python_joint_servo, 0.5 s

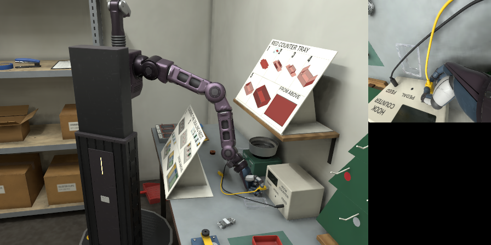R joints 8 78 -122 65 8 -33 27, -92 -711 42, -32 -95 -2, 0 2 -100, 2, tips 17 28 91, 16 48 91, 6 38 53, -8 36 47, -18 35 43. Torso joints 692. Base. Camera -1156 -752 705, 88 32 -35, 34 -94 1
arm.servo_j([0.136, 1.355, -2.128, 1.128, 0.146, -0.580, 0.464])
arm.gripper.move(0.002)
arm.move_thumb(0.017, 0.028, 0.091)
arm.move_index(0.016, 0.048, 0.091)
arm.move_middle(0.006, 0.038, 0.053)
arm.move_ring(-0.008, 0.036, 0.047)
arm.move_little(-0.018, 0.035, 0.043)
torso.move(0.692)
base.move(0.000, 0.000, 0.000)

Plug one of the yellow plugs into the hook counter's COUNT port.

arm.servo_j([0.139, 1.339, -2.128, 1.091, 0.170, -0.573, 0.450])
arm.gripper.move(0.000)
arm.move_thumb(0.018, 0.028, 0.091)
arm.move_index(0.016, 0.049, 0.091)
arm.move_ring(-0.009, 0.035, 0.048)
base.move(0.000, 0.000, 0.001)
